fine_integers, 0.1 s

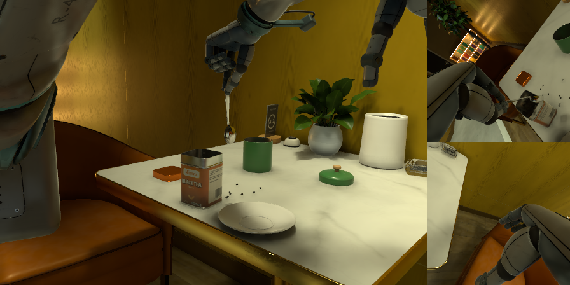R 514 -249 1047, 0 0 -100, 99 -15 0, 93, tips 15 -10 122, 21 103 119, 4 105 123, -13 105 119, -28 102 98. L 457 106 1014, -14 19 -97, 3 -98 -20, 0, tips 17 -42 122, 18 -55 121, 7 -32 70, -8 -29 64, -17 -31 57. Camera 107 -544 1058, 44 88 -21, 90 -44 2
51364,-24943,104725,23822,20458,3,9310,1488,-975,12204,2125,10340,11906,397,10493,12290,-1252,10538,11946,-2833,10151,9842,45717,10599,101393,-29376,-700,2061,0,1664,-4173,12156,1760,-5460,12064,698,-3249,7012,-777,-2872,6437,-1704,-3130,5668

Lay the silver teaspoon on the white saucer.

51369,-24938,104717,23826,20462,13,9310,1481,-970,12204,2128,10337,11907,393,10490,12291,-1256,10535,11947,-2835,10149,9843,45936,8431,99701,-28967,936,1004,57,1869,-5190,11747,1883,-4481,11753,698,-3201,6959,-798,-2856,6377,-1653,-3087,5777
